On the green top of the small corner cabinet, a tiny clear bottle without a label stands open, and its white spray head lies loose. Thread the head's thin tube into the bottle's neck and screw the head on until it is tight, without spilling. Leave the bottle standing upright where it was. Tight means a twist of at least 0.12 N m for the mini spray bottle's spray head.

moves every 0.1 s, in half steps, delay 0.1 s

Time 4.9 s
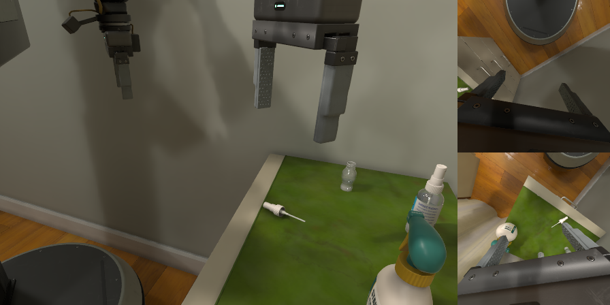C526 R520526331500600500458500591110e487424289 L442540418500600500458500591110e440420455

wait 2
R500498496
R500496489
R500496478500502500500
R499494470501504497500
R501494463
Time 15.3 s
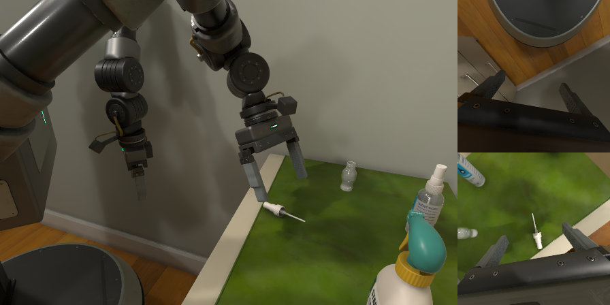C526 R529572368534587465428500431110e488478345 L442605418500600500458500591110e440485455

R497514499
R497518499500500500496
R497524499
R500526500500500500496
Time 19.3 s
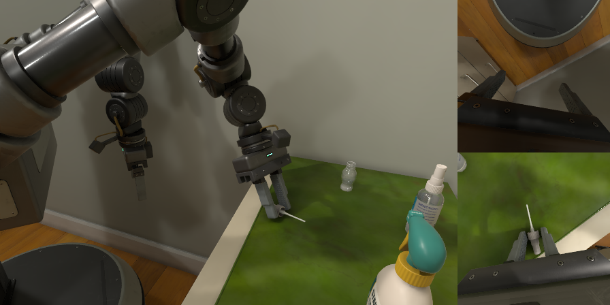C526 R528587368534587464428500431030e494487348 L442605418500600500458500591110e440485455

hold
R500498500500500500496
hold
R500500500500500500496
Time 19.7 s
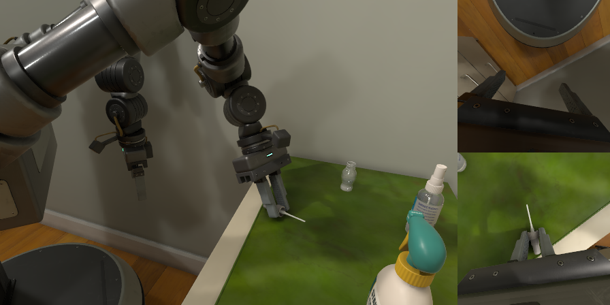C526 R528587368534587464428500431022e494487348 L442605418500600500458500591110e440485455

hold
R500500500
hold
R500500500500500500496
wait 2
R500498500
R498494501502500499500
R498488501
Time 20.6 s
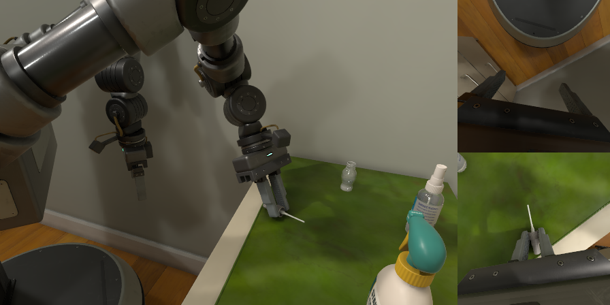C526 R528586368534587464428500431020e493487348 L442605418500600500458500591110e440485455

R498482501503500501500
R500476500503502501500e488482492
R501472502504502500500
R501470502506504500500
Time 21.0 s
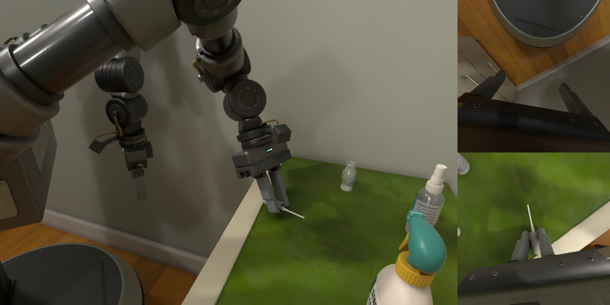C526 R528583368534588466427501431020e492484346 L442605418500600500458500591110e440485455

R501470502507504502500
R503470501510506503500
R503470501514506503500
R504470500519508504500
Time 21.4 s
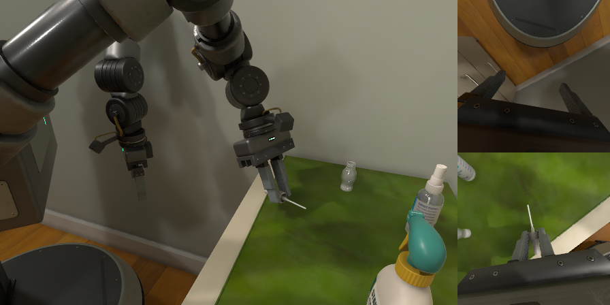C526 R528577369532590470425504434020e490481340 L442605418500600500458500591110e440485455

R508472499521510505500
R510474503525512503500
R510474505527514504500
R510476503530516505500
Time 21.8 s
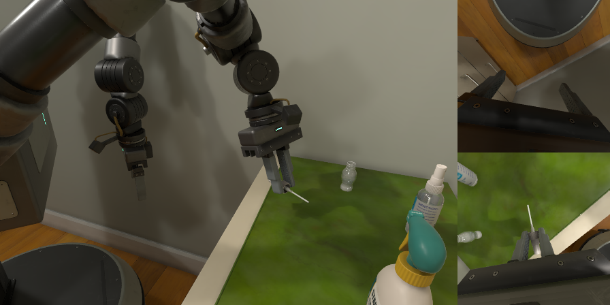C526 R530572369528594481421512440020e490479329 L442605418500600500458500591110e440485455

R511478500530516505500e511518423
R513476501532516505500
R513476501534516506500
R515476505536518505500
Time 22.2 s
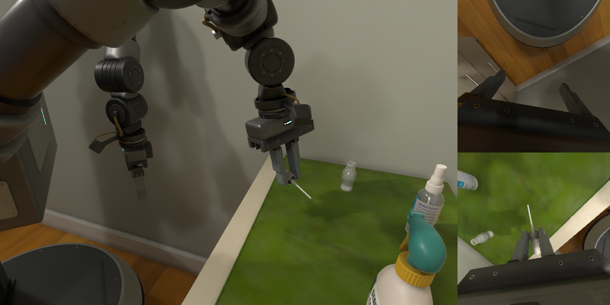C526 R532567369523597498414520453020e491482315 L442605418500600500458500591110e440485455

R516478507536518505500e506534427
R516480509536518505500e509544430
R516482507537518507500
R516480507537518507500
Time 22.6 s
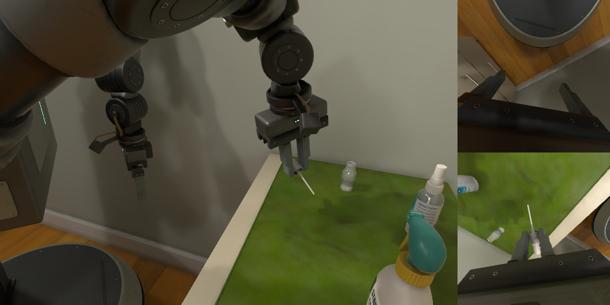C526 R535563371521596519409526469020e493490301 L442605418500600500458500591110e439485455

R516480507534518506500
R516482507534516506500
R516486509534516506500
R518486508534516504500
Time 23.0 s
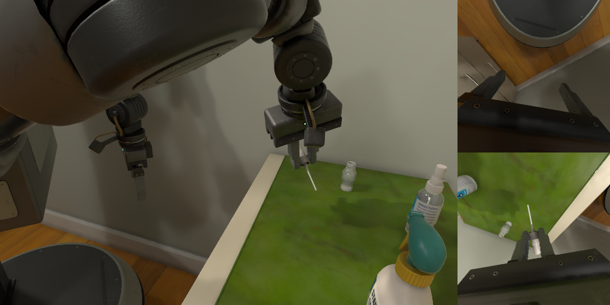C526 R538559372520590539405527486020e492497290 L442605418500600500458500591110e439485455

R518486508532516505500
R518486508532516505500
R518484508533516507500
R517486506532516505500
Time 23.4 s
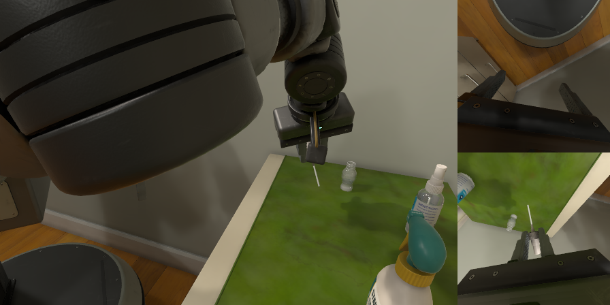C526 R542557373523580555403526503020e491504282 L442605418500600500458500591110e439485455

R518488508532516505500
R517490506532514505500
R518490508532514505500
R519490505530514505500e491530471
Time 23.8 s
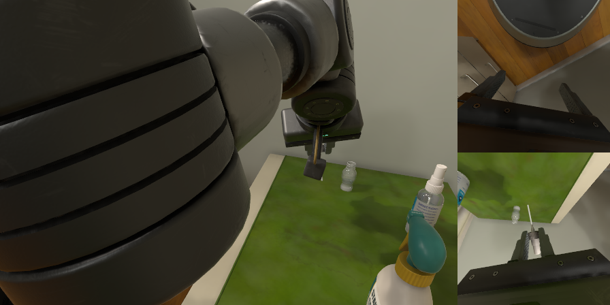C526 R545554375526568568404520517020e490512276 L442605418500600500458500591110e439485455

R517490506530516505500
R517490506529516504500
R519490505531516503500
R519488505529514504500
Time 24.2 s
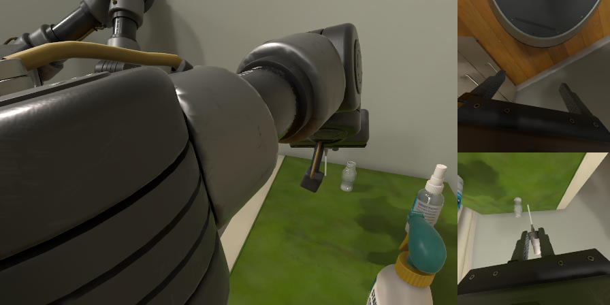C526 R549553376532555577406512531020e489518271 L442605418500600500458500591110e440485455

R517490506527512504500
R515492505525512503500
R514496503521510505500
R511498502516508502500
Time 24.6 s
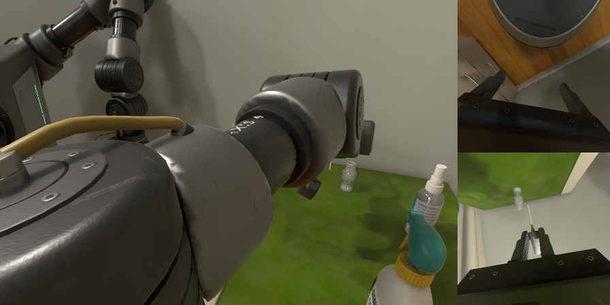C526 R552551377538541583408504540020e488523269 L442605418500600500458500591110e440485455

R507498502511504500500
R503498501504502500500
hold
hold
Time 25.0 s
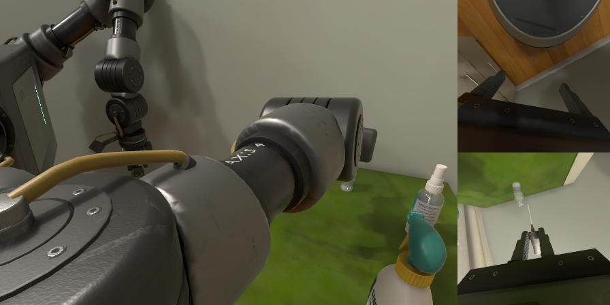C526 R553551377540536584410500543020e488524268 L442605418500600500458500591110e440485455

hold
L502498495497496499500
L506496487496494500500e503508514
L513492478493488498500e504510516
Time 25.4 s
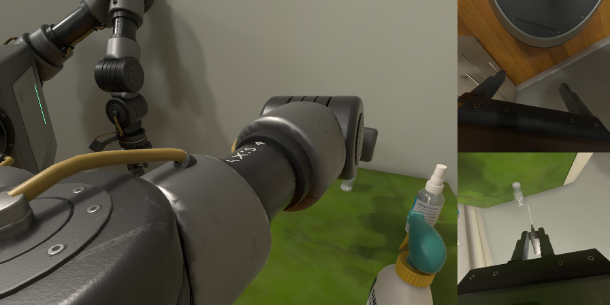C526 R553551377540537584410500543020e488524268 L442605417500600499456501590110e440485456

L520490469490482497495
R500500500 L526486456485476495500
L532484445483472496492
L538482442481468495500
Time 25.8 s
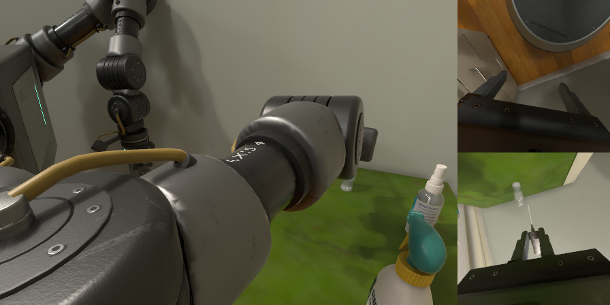C526 R553551377540537584410500543020e488524268 L447602409504599491444510582102e440487457

L540482442479466495497
L544482442476464494500e504508505
L548482443476464494497
L548480447476464494500
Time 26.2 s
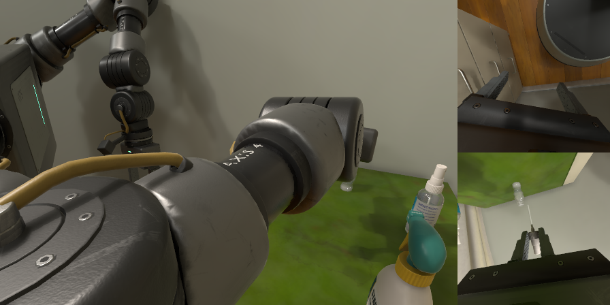C526 R553551377540537584410500543020e488524268 L455599397511597479427522565096e441488458

L547478450478466493497
L548478453478464493500
L548480458479466495500
L534486472484478498500
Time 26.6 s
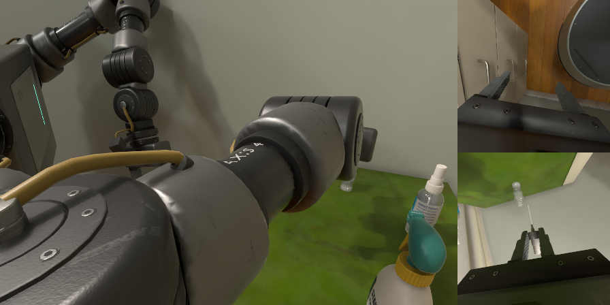C526 R553550377540536584410500543020e488524268 L464594388521593469416533543093e442490457

hold
L504500500497498499500
hold
hold
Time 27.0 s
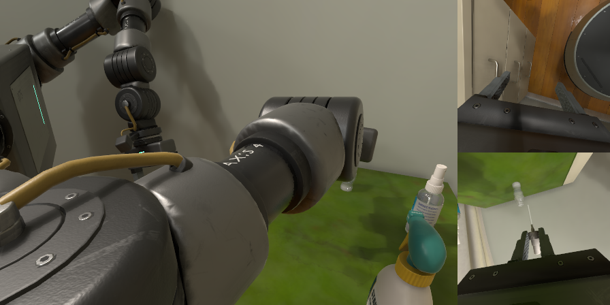C526 R553550377540536584410500543020e488524268 L466593386523592467414535538093e443491457

Le495488491
R502502506500500500500 Le486472475
Le478458461
Le478460459
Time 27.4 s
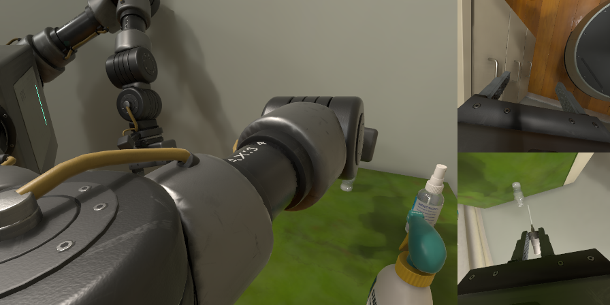C526 R554551378540537584409500543020e488525268 L466594386523592467414535538093e441486453

L500500500
L501500502
hold
R500500500
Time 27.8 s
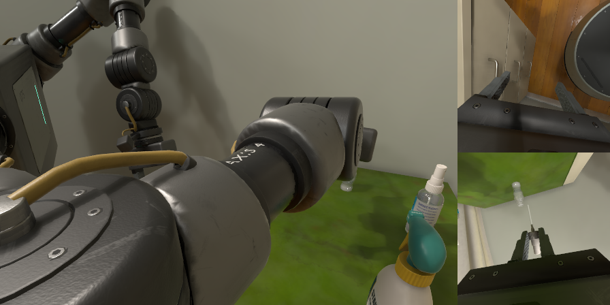C526 R553551377540536584410500543020e488525268 L466594386523592467414535538093e439484450

hold
hold
L520490486492486497497e511514511
L542480471485474495495e514522514
L558474462480466493500
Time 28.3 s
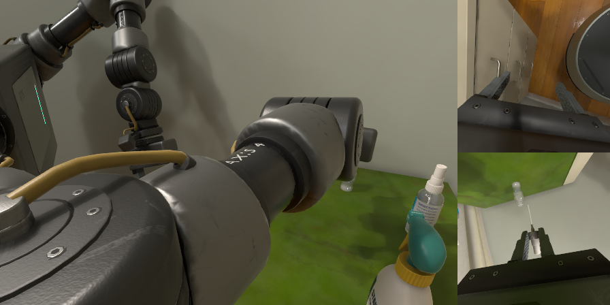C526 R553551377540536584410500543020e488524268 L470592383527590465412538529091e440486452

L562474465480464493495
L563472469479464491500
L566472476479464491500
L568472482479464489500
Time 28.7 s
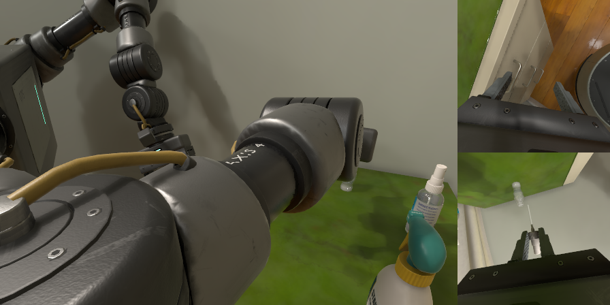C526 R553551377540536584410500543020e488525268 L482587377540583461410544502086e442488451

L568474487481466490496
L567474491481466490500
L569472495481466490500e505506485
L568470499480466488500
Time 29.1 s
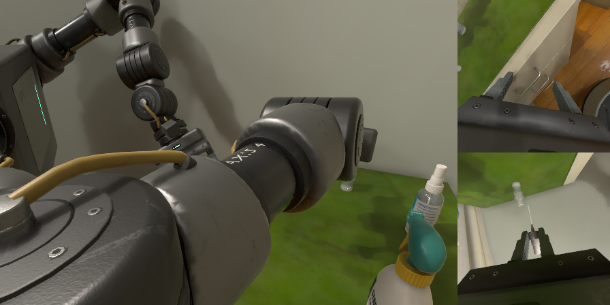C526 R553551377540536584410500543020e488525268 L495582375554575462416548476082e443490449

L565468502480466488495
L562470506480466488500e511522500
L563472508480468488500e517532504
L562478510482468488500e517532504
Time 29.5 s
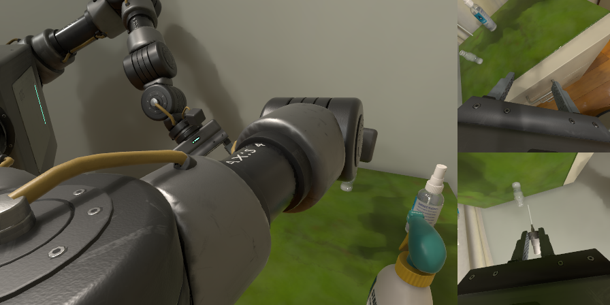C526 R553551377540536584410500543020e488525268 L508576376567566466427549452077e445494449

L560480515482468488497
L553482516482470488500
L552482518480470488500
L550482517480472488500
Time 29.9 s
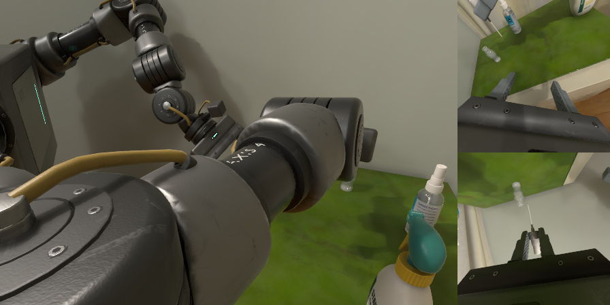C526 R553551377540536584410500543020e488524268 L519572379578557473443547433074e448498448

L550480519482472488497e511528496
L546484519482474488500
L545486521482474488500
L543490522483476489500e513536501
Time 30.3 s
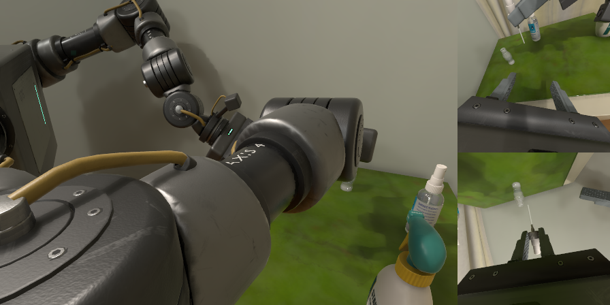C526 R553551377540536584410500543020e488525268 L528569383586548482460541418071e450504447

L543492522483478489497e515546511
L541496523481480490500e515546511
L539498523483480489500
L537496522483482489500
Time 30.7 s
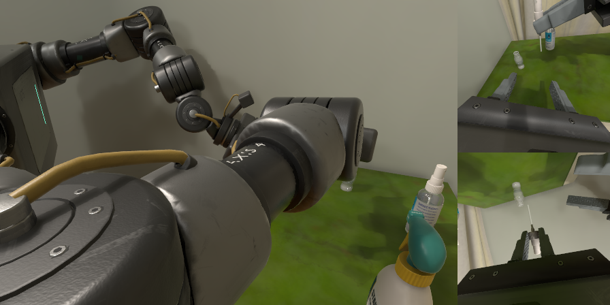C526 R553551377540537584410500543020e488525268 L536568387591541489474533409068e452512449

L534498521484484491497
L533500519484488491500
L533502517486490491500
L531504514486492492500
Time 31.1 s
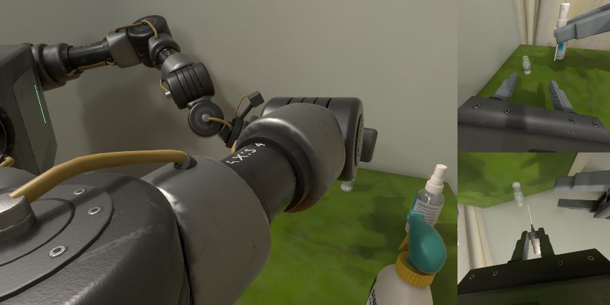C526 R553551377540536584410500543020e488524268 L543568390594534493485524404065e453516449

L533504513487492494500
L534508510487494494500e506532504
L533512508487496494500e505538509
L533514508487498494500e505538509
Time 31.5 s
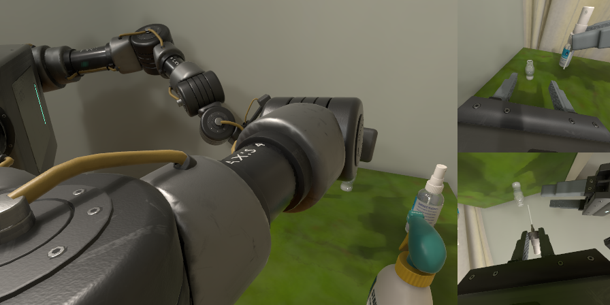C526 R553551377540536584410500543020e488524268 L550570392595530495490516402065e455522450

L533512507488500496500e504530505
L534512504488500496500e503526497
L533510502488500496500
L531512503488500496500
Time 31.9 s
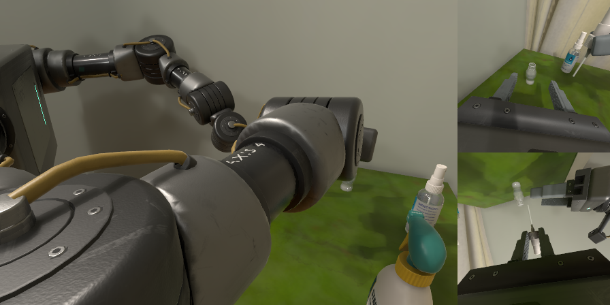C526 R553551377540536584410500543020e488525268 L556572393596528493490508401065e455528449

L529510504490500495500e501530497
L523510504490500497500e501532502
L519510504492500497500e503532501
L512508504495500498500
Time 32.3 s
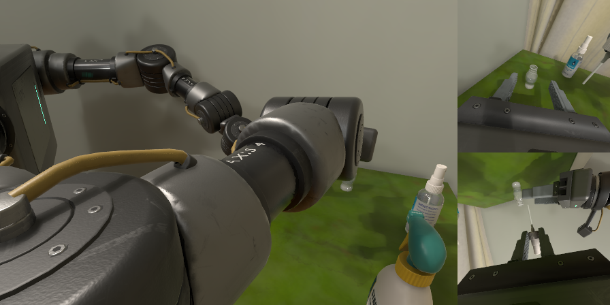C526 R553551377540536584410500543020e488525268 L561574394596525491491502400065e456533449

L509506501
L504502500497500499500
hold
hold
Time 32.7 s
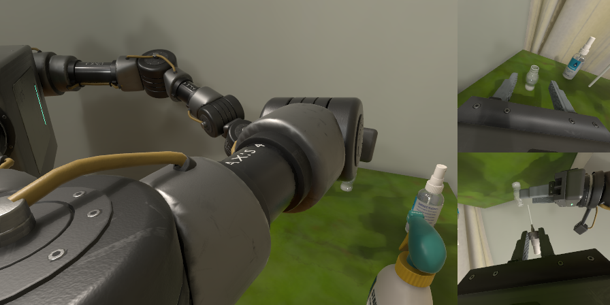C526 R553551377540536584410500543020e488525268 L563575394597524491491500400065e456535448

hold
L500500500
L503502501500502500500
L507504502
L509506501500504500496
L513508499500506500500
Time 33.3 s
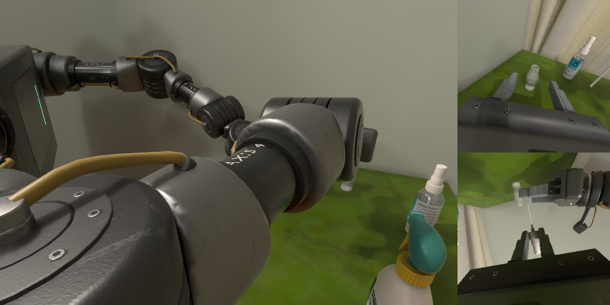C526 R553551377540536584410500543020e488525268 L563576394596524490490500401065e456536448

L515510501500508500494
L518510497500508500500
L518510497500508500500
L520510496500510500500
